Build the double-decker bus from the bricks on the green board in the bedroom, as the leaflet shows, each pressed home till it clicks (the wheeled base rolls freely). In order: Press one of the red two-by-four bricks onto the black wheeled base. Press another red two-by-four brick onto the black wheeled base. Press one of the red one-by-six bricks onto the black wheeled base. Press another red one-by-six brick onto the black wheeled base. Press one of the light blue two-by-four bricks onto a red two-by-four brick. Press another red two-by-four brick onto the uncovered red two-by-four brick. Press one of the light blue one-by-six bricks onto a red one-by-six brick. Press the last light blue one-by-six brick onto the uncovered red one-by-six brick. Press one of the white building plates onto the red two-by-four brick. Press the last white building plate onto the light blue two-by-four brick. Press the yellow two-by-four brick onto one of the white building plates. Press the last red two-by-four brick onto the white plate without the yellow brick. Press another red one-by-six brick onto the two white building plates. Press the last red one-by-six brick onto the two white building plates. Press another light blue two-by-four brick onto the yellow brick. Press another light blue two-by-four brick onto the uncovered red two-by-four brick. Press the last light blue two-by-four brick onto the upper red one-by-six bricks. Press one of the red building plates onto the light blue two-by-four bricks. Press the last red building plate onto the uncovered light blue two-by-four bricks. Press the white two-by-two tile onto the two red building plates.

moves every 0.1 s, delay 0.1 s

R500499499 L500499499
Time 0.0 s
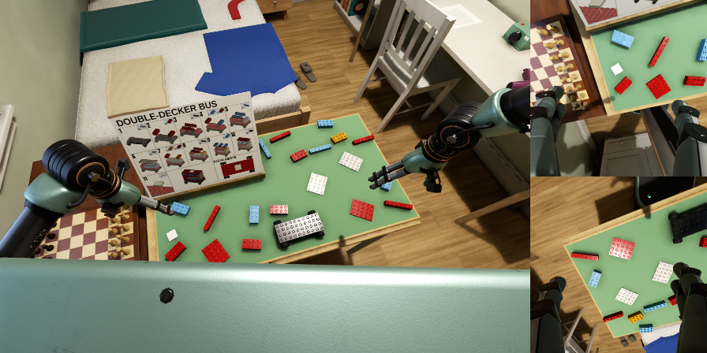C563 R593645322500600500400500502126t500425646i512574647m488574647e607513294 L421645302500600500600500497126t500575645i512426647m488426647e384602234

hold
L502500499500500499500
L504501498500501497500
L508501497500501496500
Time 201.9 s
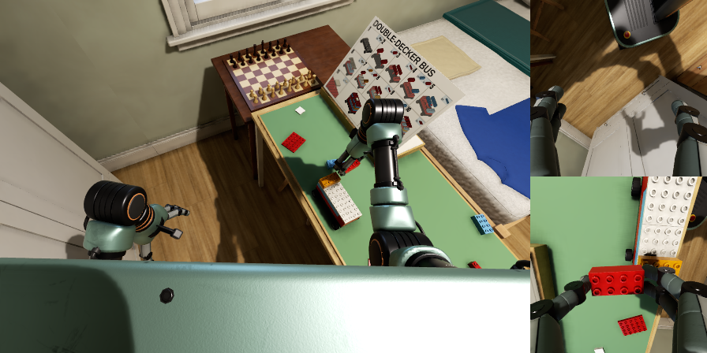C563 R568665346499600499416499447057t500461645i512535646m488535646e565620267 L437653287500600499461499408126t500575645i512426647m488426647e423620212

B454523471
B451524470
B454523471
B462519476
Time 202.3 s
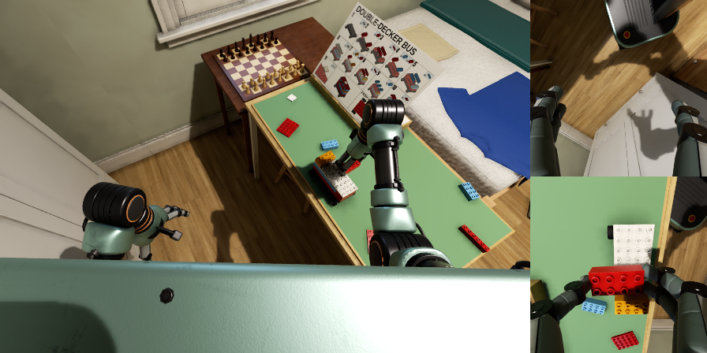C563 R568664347499600500415499447057t500461645i512535646m488535646e566620273 L437653288500600500461500408126t500575645i512426647m488426647e425620216

B477512485
hold
hold
hold
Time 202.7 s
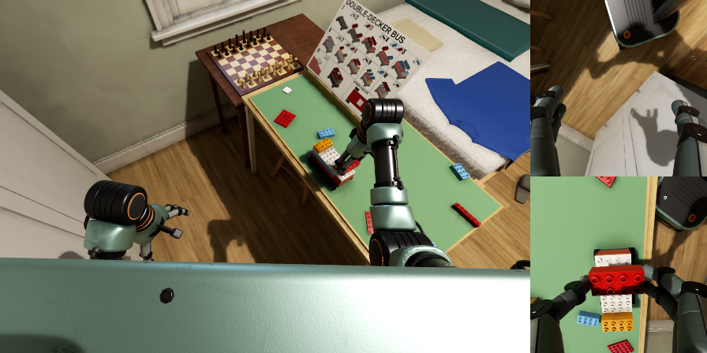C562 R569664348500600500415500447057t500461645i512535646m488535646e567620271 L438653289500600500461500408126t500575645i512426647m488426647e425620216

hold
hold
hold
hold
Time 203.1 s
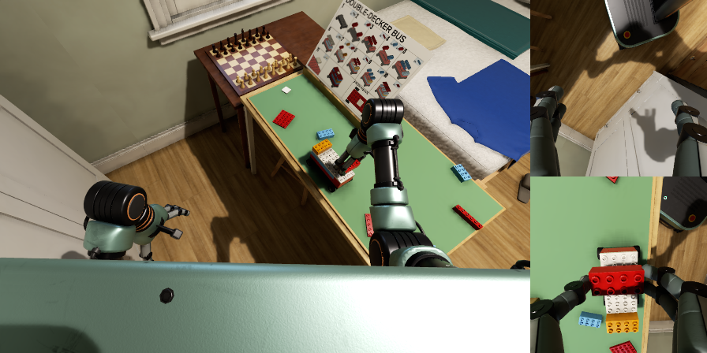C563 R568664347499600499415499447057t500461645i512535646m488535646e566620269 L438653288500600500461500408126t500575645i512426647m488426647e424620214

hold
hold
hold
R501513496500500499500
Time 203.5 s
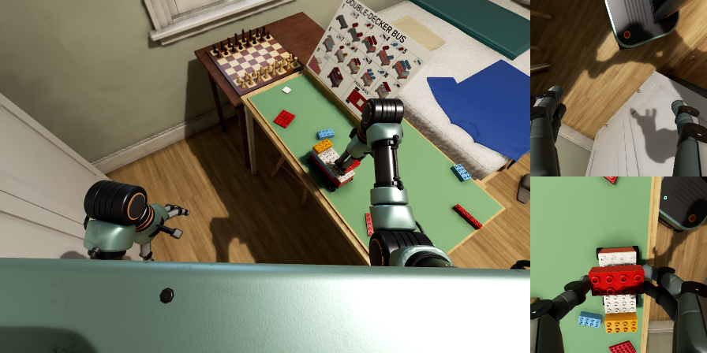C563 R568665347499600499415499447057t500461645i512535646m488535646e566620269 L438653288500600500461500408126t500575645i512426647m488426647e424620214

R502525494
R501523494
R501511498
hold
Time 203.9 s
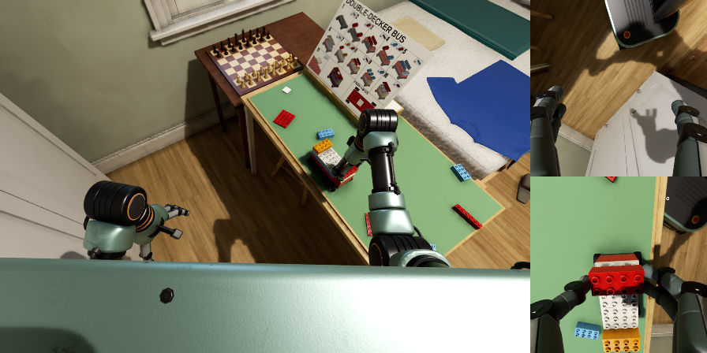C563 R569672346500600499415500447057t500461645i512535646m488535646e566621268 L438653288500600500461500408126t500575645i512426647m488426647e424620214

R500500500
hold
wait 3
R500500498
R500501498
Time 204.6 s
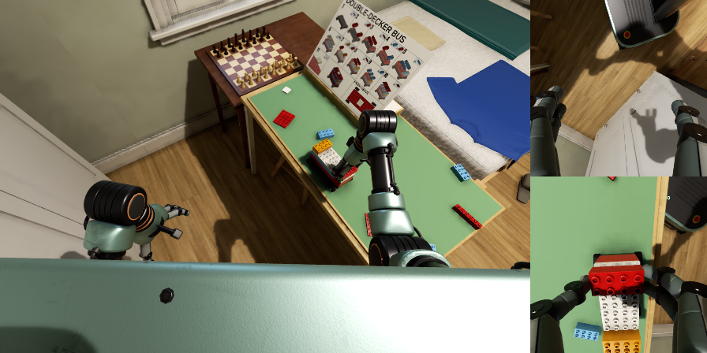C563 R569673346500600499415500447057t500461645i512535646m488535646e566621268 L438653288500600500461500408126t500575645i512426647m488426647e424620214

R500502498
R500502499
R500503499
R500503499
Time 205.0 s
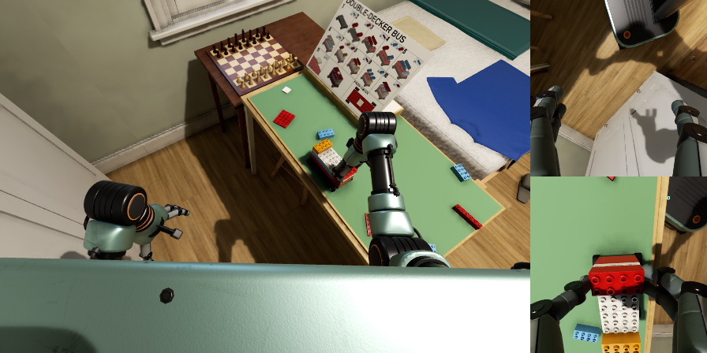C563 R569674346500600499415500447057t500461645i512535646m488535646e566621267 L438653288500600500461500408126t500575645i512426647m488426647e424620214

R500505499
R500508499
R500510498
R501512498
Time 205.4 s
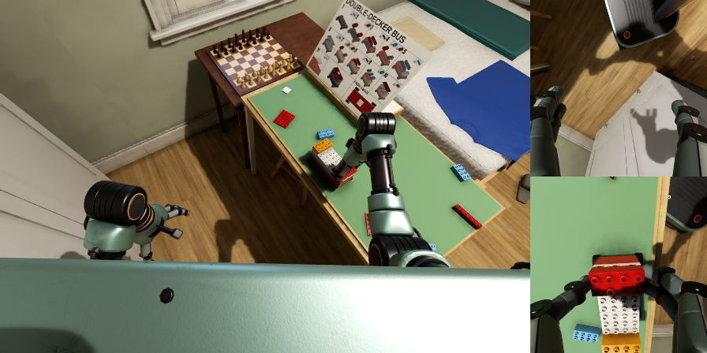C563 R569675347500600500416500446057t500461645i512535646m488535646e566621268 L438653289500600500461500408126t500575645i512426647m488426647e425620215

R501513497
R501513497
hold
R502511497
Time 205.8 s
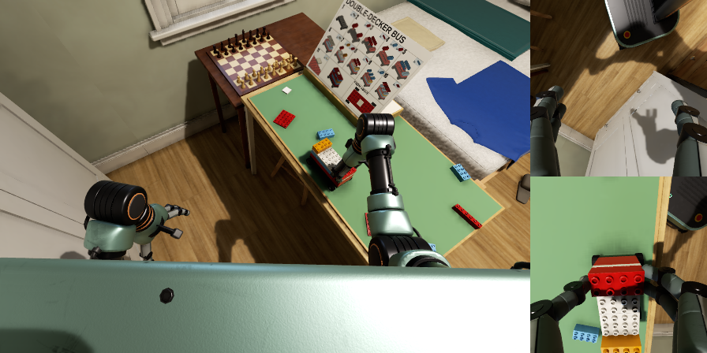C562 R569675348500600501416501446057t500460645i512534646m488534646e566621268 L438653289500600500461500408126t500575645i512426647m488426647e425620215

R502508497
R502505497
hold
R501505498
